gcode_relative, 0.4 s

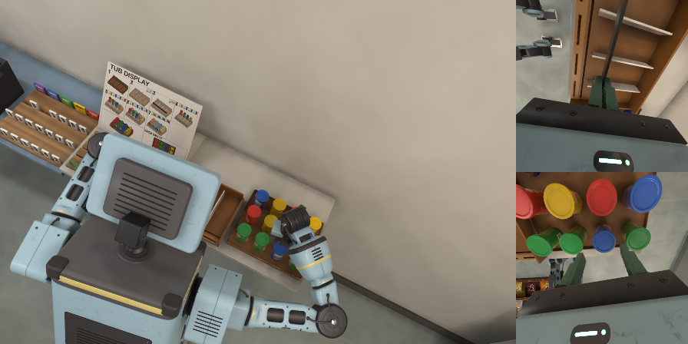R 360 -402 1001, 0 0 -100, 0 -100 0, 63. L 399 -61 976, 14 1 -99, 98 -16 13, 3. Base. Camera -170 -263 2335, 50 2 -86, 28 -95 14

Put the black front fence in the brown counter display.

T2 G91 G1 X-43.1 Y-64.9 Z-22.7 A0.1 B-1.9 C-0.2 S0.3
